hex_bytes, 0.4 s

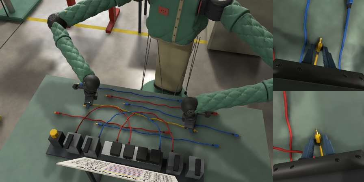R -291 1113 751, -26 97 -1, -4 0 100, 26. L 312 1114 589, 24 97 -9, -37 0 -93, 26. Base. Camera 1991, 0 79 61, 100 0 0

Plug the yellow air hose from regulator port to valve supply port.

80680A82B800800800C277FF7FB832800800800C49800800800
